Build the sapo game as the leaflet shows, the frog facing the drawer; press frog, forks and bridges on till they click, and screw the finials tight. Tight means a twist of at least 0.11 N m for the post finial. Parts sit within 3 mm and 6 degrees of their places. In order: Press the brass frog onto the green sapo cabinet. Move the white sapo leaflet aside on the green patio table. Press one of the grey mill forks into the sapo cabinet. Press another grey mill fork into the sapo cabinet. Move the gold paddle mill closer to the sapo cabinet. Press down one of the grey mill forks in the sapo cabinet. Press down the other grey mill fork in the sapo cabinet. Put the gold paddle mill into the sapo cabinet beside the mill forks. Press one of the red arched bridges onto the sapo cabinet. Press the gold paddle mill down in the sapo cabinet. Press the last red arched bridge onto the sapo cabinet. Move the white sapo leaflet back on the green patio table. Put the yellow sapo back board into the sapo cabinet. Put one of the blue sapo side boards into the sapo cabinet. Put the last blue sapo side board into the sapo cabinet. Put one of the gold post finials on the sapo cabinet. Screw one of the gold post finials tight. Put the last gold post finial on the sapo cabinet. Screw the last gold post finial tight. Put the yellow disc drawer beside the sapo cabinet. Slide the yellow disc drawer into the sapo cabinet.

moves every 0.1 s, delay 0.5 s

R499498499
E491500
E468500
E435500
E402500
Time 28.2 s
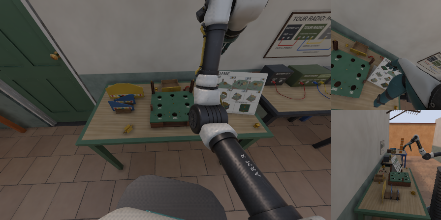C549 R550552368500600500518500598096t515488623i521606624m504606625r487607622l472604602e531567301 E511546

E376500
E363500
E363500
E379500
E407500
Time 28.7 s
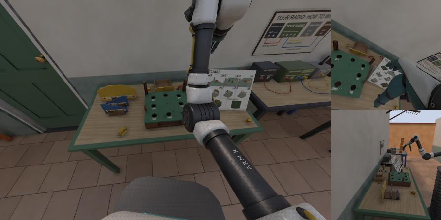C549 R528552374500600500503500600096t515488623i521606624m504606625r487607622l472604602e519567305 E501546

E443500
hold
hold
hold
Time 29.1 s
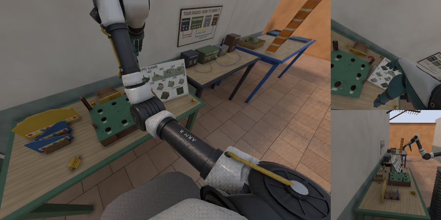C548 R445552367500600500449500586096t515488623i521606624m504606625r487607622l472604602e475567304 E469546

hold
hold
hold
R503509509501498499500t500505501i500495501m500494500r500494500l500496502
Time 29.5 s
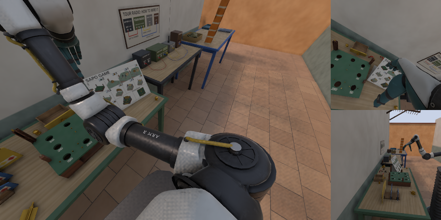C548 R412553348500600500429500570096t515488623i521606624m504606625r487607622l472604602e456567296 E455546

R507519521501497498500t500511501i500488501m500488500r500488500l500491505
R512529531501496497500t500513501i500486501m500488500r500488500
R515532535501495497500t500512500i500489500m500488500r500488500l501494503
R520535536501494497500t500510501i500497500m500497500r500494500l501495502
R522534536501494497500t500504500i500497500m500496500l500498501
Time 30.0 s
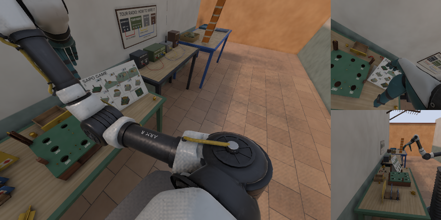C548 R411554349500600500428500569096t515489623i521604625m504605625r487605622l472603603e456568296 E454546

R523533535502494498500t500511500i500494500m500497500r500499500l500496501
R525534535502494497500t501523498i500487500m500493500r500499500
R527534533502495497500t500504500i500498500m500498500
R530535532502495498500t500490500i500505500m500501500l500499501
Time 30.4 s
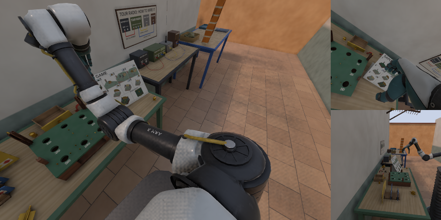C548 R418567364505600501423503564070t515505625i521590626m504591625r488590622l472594607e464576305 E454546

R532535530502495498500l500498501
R534533530502495498500l500499501
R535531528502495498500l500501500
R536529527502495498500
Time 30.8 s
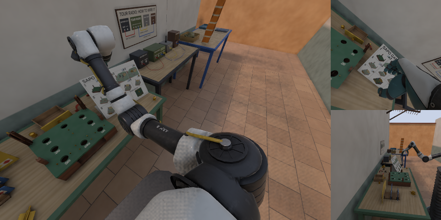C548 R428582379509600504418505558047t516521624i521581626m504586625r488589622l472590608e476584314 E454546

R538527525502495498500
R539526524502496498500
R542525522502496498500
R544523521503496498500
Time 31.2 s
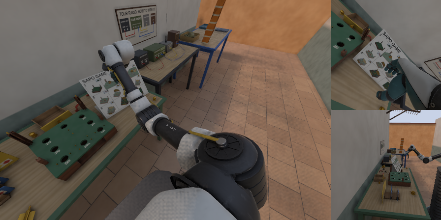C548 R442597391512599507414507551067t515506625i521588626m504588625r488589622l472589609e490591321 E454546

R546520520503495498500
R548517519503495497500
R549513518503496498500
R551511518504496498500
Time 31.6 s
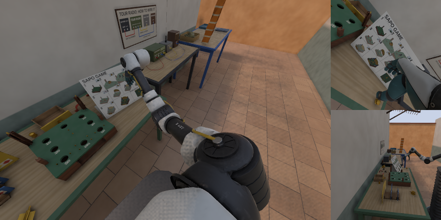C548 R458608402514598510411508546067t515506625i521588626m504588625r488589622l472590609e505595325 E454546

R553507517504496498500
R554504515504496497500
R554501514505496497500
R553499514505496497500
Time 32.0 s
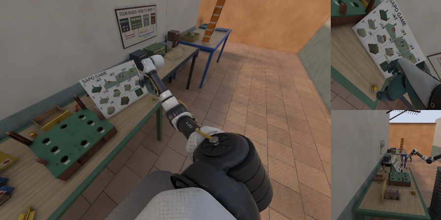C548 R477616411517597515409509540067t515506625i521588626m504588625r488589622l472590609e522596328 E454546

R553495514506496497500
R553492513506496497500
R553491511506497498500
R553492510505498499500
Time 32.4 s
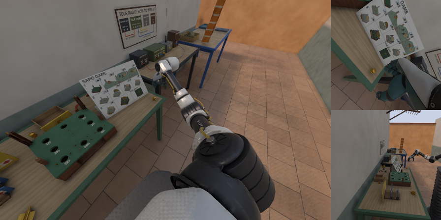C548 R499619418519596522407511535067t515506625i521588626m504588625r488589622l472590609e540592330 E454546

R552503507502500503500
R550516503499503506500
R547526500497506509500
R543528499497508511500
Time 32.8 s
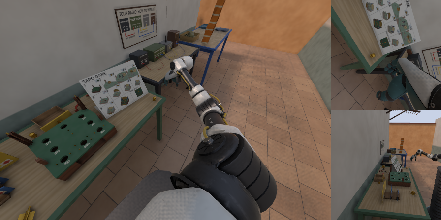C548 R521617424521593530406511531067t515506625i521588626m504588625r488589622l472590609e556585330 E454546

R537523498497509510500
R531515498498509508500
R517506497
R506501497500502501500
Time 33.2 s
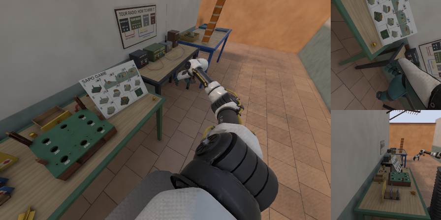C548 R541623427516594530406505534067t515506625i521588626m504588625r488589622l472590609e568577327 E454546

hold
hold
hold
hold
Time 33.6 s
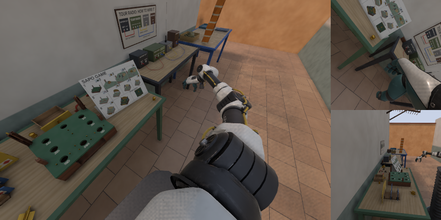C548 R553631427507596526410495544067t515506625i521588626m504588625r488589622l472590609e571575326 E454546

R499497497
R499496495
R499496495
R499496495
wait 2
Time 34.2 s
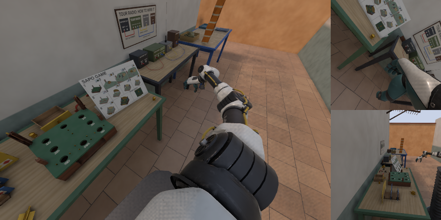C548 R554631427508596526411495545067t515506625i521588626m504588625r488589622l472590609e571575326 E454546

hold
hold
B500499501
B499497503
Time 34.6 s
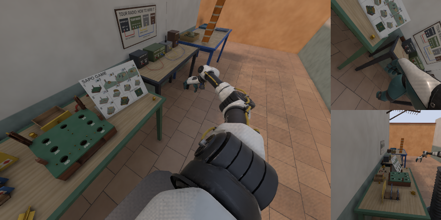C548 R553630426508596526411495545067t515506625i521588626m504588625r488589622l472590609e573573325 E454546

B498495504
B497494506
B497492507
B497490509
B496489511
B495487513
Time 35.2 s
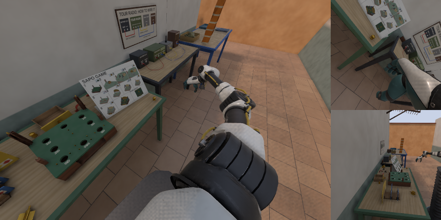C548 R553630426508596526411495544067t515506625i521588626m504588625r488589622l472590609e574573326 E454546

B494485514
B494484515
B494482517
B493480519
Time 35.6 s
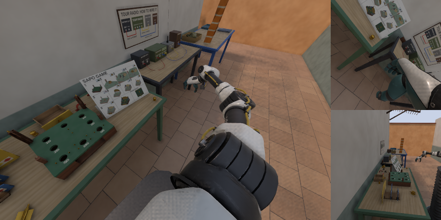C548 R553630426508596526411495544067t515506625i521588626m504588625r488589622l472590609e573573326 E454546

B492478520
B492477521
B492476523
B491475524
